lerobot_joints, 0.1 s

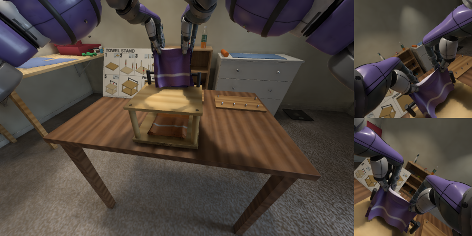R joints 149 18 -80 66 67 -69 50, 731 -23 305, 29 14 -95, 95 5 30, 0, tips 12 37 125, 17 51 126, 4 52 126, -12 47 122. L joints 143 22 -71 57 80 -64 18, 746 63 304, 23 -22 -95, -90 33 -30, 0, tips 16 -39 126, 26 -51 126, 4 -51 126, -12 -47 122. Torso joints 218. Base. Head 0 35. Camera 229 0 364, 82 0 -57, 0 -100 0
{"right_j1.pos": 148.9, "right_j2.pos": 18.1, "right_j3.pos": -80.5, "right_j4.pos": 65.8, "right_j5.pos": 66.7, "right_j6.pos": -69.3, "right_j7.pos": 49.6, "right_grip.pos": 0, "right_thumb_x.pos": 12.2, "right_thumb_y.pos": 37.4, "right_thumb_z.pos": 125.1, "right_index_x.pos": 16.9, "right_index_y.pos": 51.1, "right_index_z.pos": 125.5, "right_middle_x.pos": 4.3, "right_middle_y.pos": 51.8, "right_middle_z.pos": 125.5, "right_ring_x.pos": -12.3, "right_ring_y.pos": 47.3, "right_ring_z.pos": 122.0, "left_j1.pos": 143.5, "left_j2.pos": 22.1, "left_j3.pos": -70.8, "left_j4.pos": 57.1, "left_j5.pos": 79.9, "left_j6.pos": -64.0, "left_j7.pos": 18.0, "left_grip.pos": 0, "left_thumb_x.pos": 16.4, "left_thumb_y.pos": -39.3, "left_thumb_z.pos": 125.5, "left_index_x.pos": 26.0, "left_index_y.pos": -51.2, "left_index_z.pos": 126.0, "left_middle_x.pos": 4.3, "left_middle_y.pos": -51.0, "left_middle_z.pos": 126.1, "left_ring_x.pos": -12.3, "left_ring_y.pos": -46.8, "left_ring_z.pos": 122.0, "t1.pos": 217.7, "forward.pos": 0.0, "left.pos": 0.0, "turn_left.pos": 0.0, "pan.pos": 0.0, "tilt.pos": 35.0}

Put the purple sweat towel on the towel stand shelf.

{"right_j1.pos": 149.4, "right_j2.pos": 21.8, "right_j3.pos": -83.0, "right_j4.pos": 75.4, "right_j5.pos": 63.9, "right_j6.pos": -68.3, "right_j7.pos": 56.5, "right_grip.pos": 1, "right_thumb_x.pos": 17.1, "right_thumb_y.pos": 60.9, "right_thumb_z.pos": 116.4, "right_index_x.pos": 19.2, "right_index_y.pos": 36.6, "right_index_z.pos": 119.9, "right_middle_x.pos": 4.7, "right_middle_y.pos": 45.4, "right_middle_z.pos": 122.3, "right_ring_x.pos": -12.3, "right_ring_y.pos": 47.2, "right_ring_z.pos": 122.0, "left_j1.pos": 141.9, "left_j2.pos": 27.4, "left_j3.pos": -71.4, "left_j4.pos": 68.4, "left_j5.pos": 76.5, "left_j6.pos": -62.1, "left_j7.pos": 24.1, "left_grip.pos": 0, "left_thumb_x.pos": 17.5, "left_thumb_y.pos": -64.2, "left_thumb_z.pos": 115.6, "left_index_x.pos": 19.8, "left_index_y.pos": -36.7, "left_index_z.pos": 120.0, "left_middle_x.pos": 4.7, "left_middle_y.pos": -43.7, "left_middle_z.pos": 122.4, "left_ring_x.pos": -12.3, "left_ring_y.pos": -46.8, "left_ring_z.pos": 122.0, "t1.pos": 214.6, "forward.pos": -0.1, "left.pos": 0.1, "turn_left.pos": 0.0, "pan.pos": 0.1, "tilt.pos": 35.1}
